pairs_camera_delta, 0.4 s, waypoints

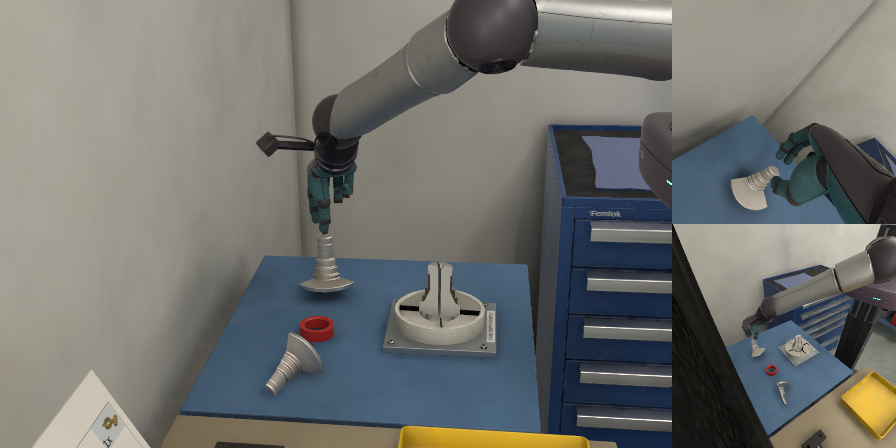R -22 -6 1526, 2 90 43, -13 -43 89, 24, tips 15 28 124, 23 66 126, 6 66 125, -10 40 66, -22 39 60. Base. Camera 690, -3 -93 -37

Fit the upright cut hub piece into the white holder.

position x=+3 y=+16 z=+11 rotation rx=+0.0 ry=+4.9 rz=+1.6 thumb thumb_x=+0 thumb_y=+0 thumb_z=+0 index index_x=+0 index_y=+0 index_z=+0 middle middle_x=+0 middle_y=+0 middle_z=+0 ring ring_x=+0 ring_y=+0 ring_z=+0 little little_x=+0 little_y=+0 little_z=+0
